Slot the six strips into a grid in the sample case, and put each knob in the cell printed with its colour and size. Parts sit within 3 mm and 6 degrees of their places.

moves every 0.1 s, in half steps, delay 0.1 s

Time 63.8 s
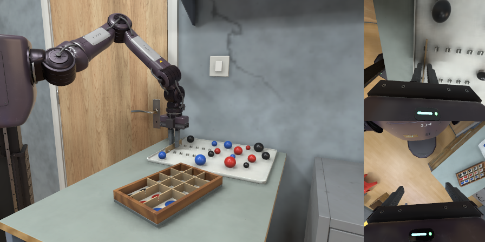C512 R378471386500600500590500544110e302433382 L494581500499600500589501455014e437463515

hold
L498498500
hold
hold
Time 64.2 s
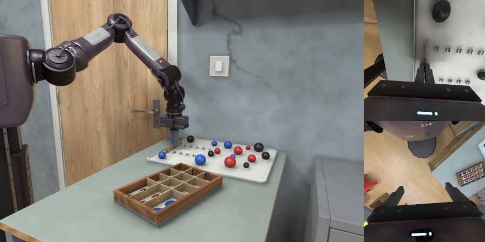C512 R378471386500600500590500544110e302433382 L494581500499600500589501455002e437463515

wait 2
L498486502
L496474502
L496460500
L496450494500502500500
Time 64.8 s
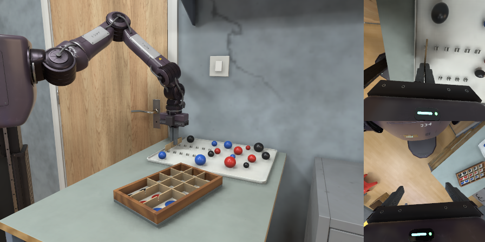C512 R378471386500600500590500544110e302433382 L494576500499600500589501455002e435460514

L494446472500512500500
L492450443500526500500
L492466419500540500500
L491484401500548500500
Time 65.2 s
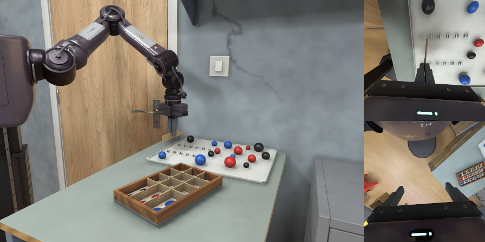C512 R378471386500600500590500544110e302433382 L492566485499600500576501435002e433455511

L489494397500550500500
L489498399498550500500
L489500397498550500500
L489498397498550500500
